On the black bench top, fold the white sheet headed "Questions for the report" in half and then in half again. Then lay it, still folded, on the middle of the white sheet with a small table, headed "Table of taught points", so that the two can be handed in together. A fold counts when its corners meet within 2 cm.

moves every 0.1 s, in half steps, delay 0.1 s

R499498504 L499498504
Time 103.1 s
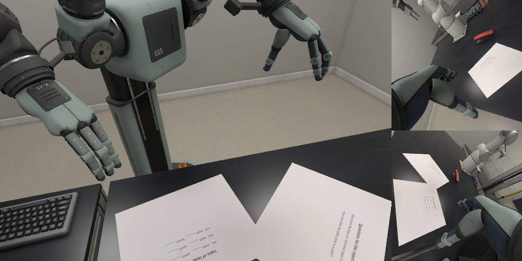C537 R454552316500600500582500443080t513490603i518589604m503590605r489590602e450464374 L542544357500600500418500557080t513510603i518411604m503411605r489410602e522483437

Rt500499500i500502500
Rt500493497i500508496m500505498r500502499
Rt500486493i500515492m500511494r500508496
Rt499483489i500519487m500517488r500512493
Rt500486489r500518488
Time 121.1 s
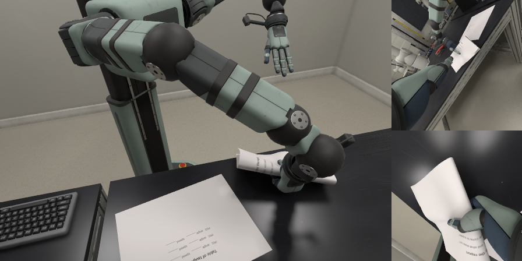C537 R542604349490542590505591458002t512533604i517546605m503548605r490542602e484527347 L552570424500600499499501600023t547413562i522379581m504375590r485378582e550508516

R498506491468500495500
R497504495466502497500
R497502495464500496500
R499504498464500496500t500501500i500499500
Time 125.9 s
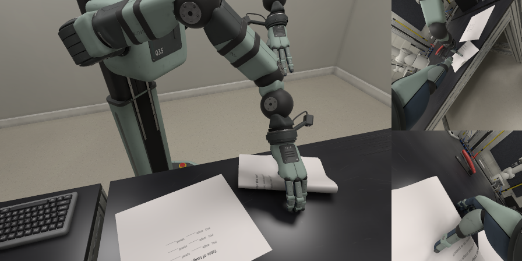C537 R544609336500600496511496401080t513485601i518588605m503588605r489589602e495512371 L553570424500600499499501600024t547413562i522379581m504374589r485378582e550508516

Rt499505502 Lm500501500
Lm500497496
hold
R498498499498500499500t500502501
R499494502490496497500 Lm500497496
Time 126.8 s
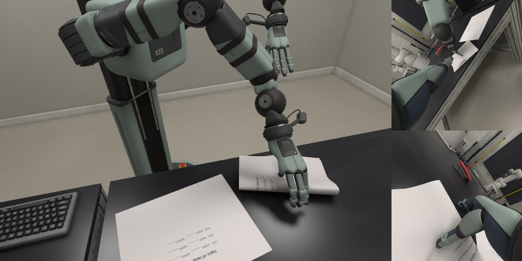C537 R545607338505598479520478404080t512491604i518587605m503589605r489589602e497514375 L553570424500600499499501600023t547413562i522379581m504375591r485378582e550508516

R496492513469492493500t500503501i500498501m500499500r500494500e515534527
R496492515471496494500t500503501r500494500e515538529 Lm500500499
R494496515472500494500t500503501i500498501 Lm500500499
R494498513481500495500m500499500
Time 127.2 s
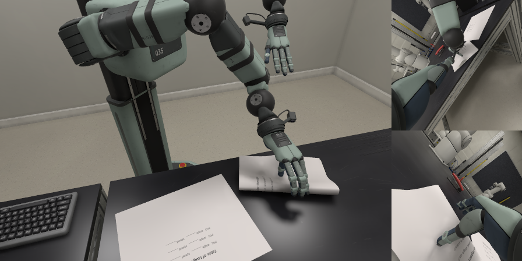C537 R545604340510591459522458412079t512495605i518585606m503588605r490582602e500520381 L553570424500600499499501600024t547413562i522379581m504374589r485378582e550509516

R495502509488500497500m500498500r500499500 Lm500501500
R495506505492500498500t501502500i500498500m500494500r500496500e504522507 Lm500497496
R494506507t501503499i500497499m500492500e504522501
R494508507496500499500t500506499i500494499m500490500r500496500e503524497
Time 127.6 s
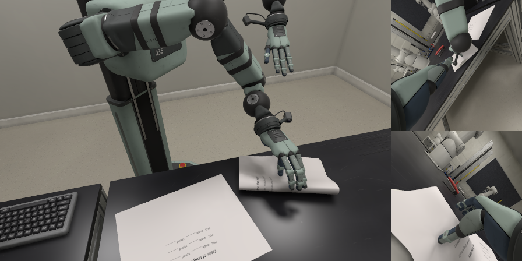C537 R544604342512588454521452415070t512499605i517582606m503582605r490579602e500523383 L553570424500600499499501600023t547413562i522379581m504375590r485378582e550508516

R496508505t500501499i500492499m500495500r500496500
R495508505496502499500t500503500i500496500m500495500r500496500
R495508505t501504500i500495500m500495500r500496500
R496510501508500502500t501504500i500496500m500495500r500496500e498504485
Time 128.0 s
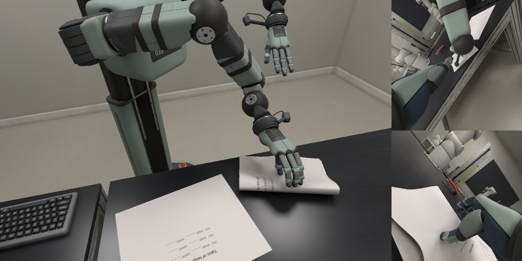C537 R544604343512587452520450416057t512505605i517575605m503575605r490574602e501525383 L553570424500600499499501600024t547413562i522379581m504374589r485378582e550508516

R497510495519500505500t501500500i500498500m500499500r500495500 Lm500501500
R498510491528502506500t501502500i500497500m500499500r500494500 Lm500497496
R498512491529504506500m500499500r500495500
R496512491531508507500t500502500
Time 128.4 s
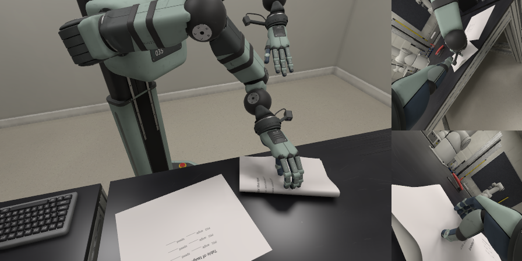C537 R544606343508594467521466408051t512508604i517571605m503573605r490568602e498520375 L553570424500600499499501600024t547413562i522379581m504374590r485378582e550508516

R494512492531512507500t500502500i500498500m500498500r500497500 Lm500497496
R494512490532514505500t500502500i500498500m500497500
R496512491532514505500i500498500r500498500 Lm500501500
R496512493530512504500r500498500 Lm500497497
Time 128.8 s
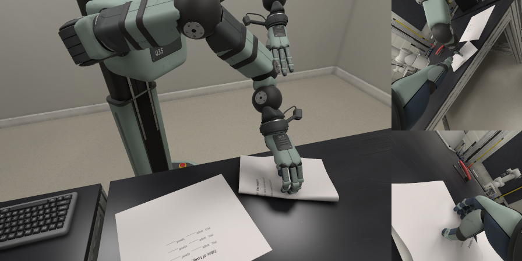C537 R544608342502599488514488402047t512509604i517569605m503570605r490565602e495517367 L553570424500600499499501600023t547413562i522379581m504374590r485378582e550508516

R495512495526506503500i500499500
R495512495522504502500i500499500m500499500r500498500
R497510497518502501500 Lm500500499
R496510501512500501500 Lm500500499
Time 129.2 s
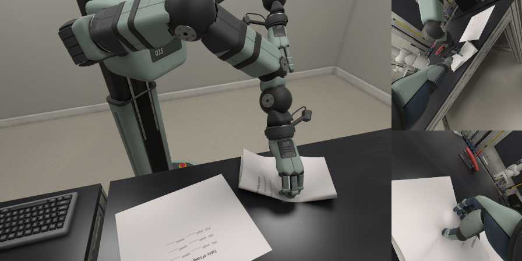C537 R544609341500600503511503401045t512510604i517567605m503569605r490563602e493516362 L553570424500600499499501600025t547413562i522379581m504372587r485378582e550508516

hold
Rr500499500 Lm500501500
R495512503t500498500i500503500m500502500r500507500 Lm500497496
Ri500504500m500502501
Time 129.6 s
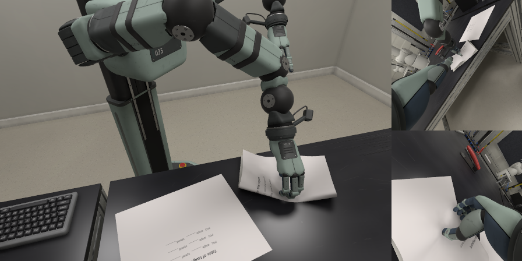C537 R544609341500600504511504401045t512510604i517567605m503569605r490564603e492516362 L553570424500600499499501600023t547413562i522379581m504376591r485378582e550508516

R495500503
R496492501m500502501r500504500
Ri500503501
Ri500500501r500501500
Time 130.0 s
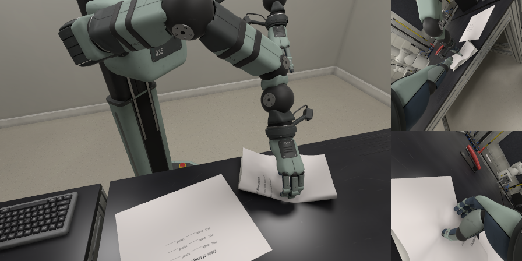C537 R544608341499600506511506401050t512509604i517571605m503571605r490571602e492515361 L553570424499600499499501600024t547413562i522379581m504374589r485378582e550508516

Ri500499500m500499500
hold
Lm500501500
Lm500497496
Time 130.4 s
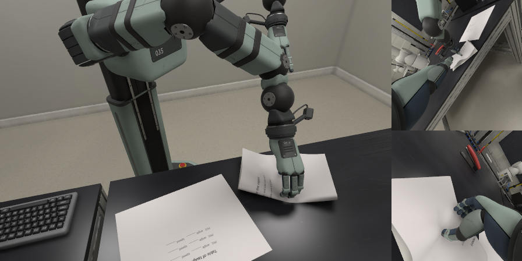C537 R544608342499600506511506401049t512509604i517570605m503570605r490571602e492515361 L553570424500600499499501600023t547413562i522379581m504375591r485378582e550508516

R498492499498500499500
R498476499496500499500
R496466499496492499500t500502500i500499500m500499500r500497500 Lm500497496
R495470496498476499500t501504500i500498500r500494500
R493478494498458499500 Lm500501500
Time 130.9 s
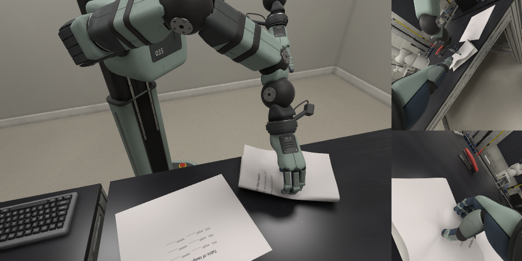C537 R544603341500600504515504401048t512509604i517570605m503570605r490569602e490510360 L553570424499600499499501600024t547413562i522379581m504374589r485378582e550508516

R493486490499442498500t500501500m500498500r500499500 Lm500497497
R491490487499432498500t500503500i500496500m500495500r500498500
R491490487498428499500t500504500i500495500m500495500r500497500
R491490489498426499500t500504500i500495500m500495500r500495500 Lm500500499
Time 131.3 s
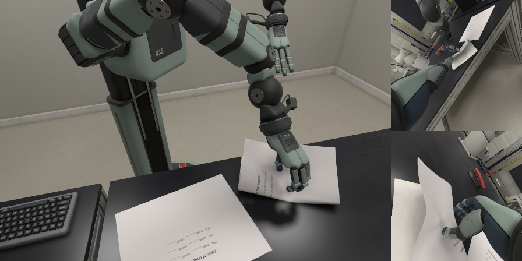C537 R542600339499600502555502416041t513513604i517567605m503567606r490565603e480502352 L553570424500600499499501600025t547413562i522379581m504372588r485378582e550508516

R491490489499426498500t500504500i500495500m500494500r500496500 Lm500500499
R491490489499428498500t500504500i500495500m500495500r500494500
R491490489501428498500t500504500i500495500m500494500e443504451 Lm500501500
R490492491501436498500t500504500i500495500m500495500r500496500 Lm500497496
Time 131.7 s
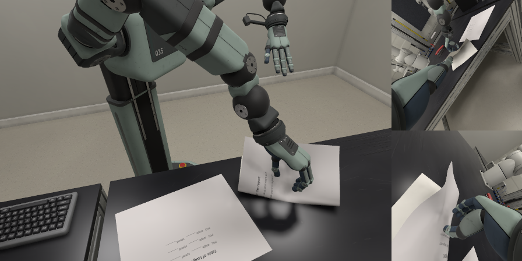C537 R541599337499600500589501455030t513518604i517560605m504560606r490559603e469500342 L553570424500600499499501600023t547413562i522379581m504374590r485378582e550509516

R493494490499450498500t500504500i500496500
R495496495499470498500t500501500i500499500m500499500
R498498499t500502500i500498500m500499500
Rt500501500i500499500
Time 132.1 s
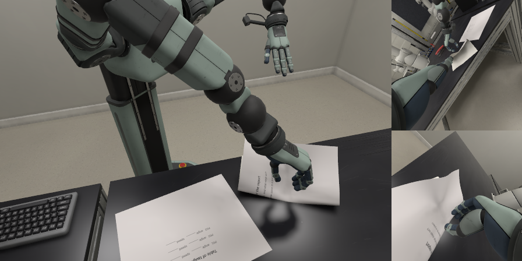C537 R540598335500600500599500485023t513521604i517557605m504556606r490556603e464501338 L553570424500600499499501600024t547413562i522379581m504374589r485378582e550509516

R498498501502500501500t500502500
hold
R498498499500500500500 Lm500501500
Lm500497496
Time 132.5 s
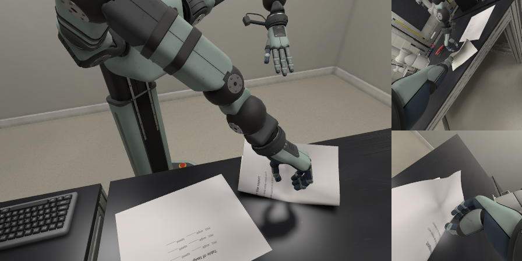C537 R540598335500600500599500485020t513523604i517556605m504555606r490556603e464501338 L553570424500600499499501600023t547413562i522379581m504374590r485378582e550509516

hold
R499498498500502500500t499503500i500498500m500498500r500497500
R498498493500508500500t500503499 Lm500497496
R498506491500510500500t500501500
R500520494t500501500 Lm500501500
